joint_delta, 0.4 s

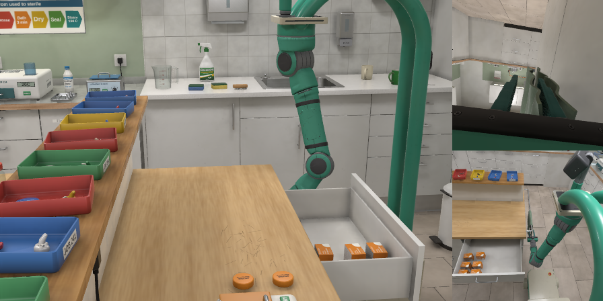R joints 55 -27 -35 71 -37 39 12, 521 132 548, 100 2 -5, -2 100 0, 44. Camera 502 2066 1507, -7 -95 -29, -100 8 -1

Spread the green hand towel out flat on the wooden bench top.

R498499501503499498501497
